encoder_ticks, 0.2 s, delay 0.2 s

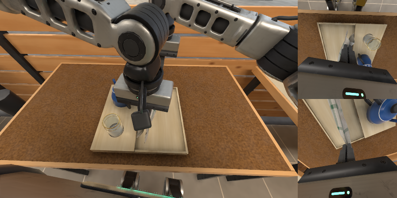R joints 89 5 -79 72 86 -100 72, 476 27 175, 0 0 -100, 9 100 0, 2. L joints 113 24 -100 129 106 -77 97, 272 45 174, 0 0 -100, 9 100 0, 2. Torso joints 383. Base. Head 9 52. Camera 115 11 449, 62 9 -78, 15 -99 0
3060,2101,1149,2870,3024,909,2870,2,3332,2318,912,3516,3259,1170,3147,2,383,0,0,2048,2145,2634

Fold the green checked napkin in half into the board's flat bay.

3069,1974,1139,2736,3014,929,2746,5,3349,2366,885,3555,3254,1186,3248,2,385,0,0,2048,2145,2634
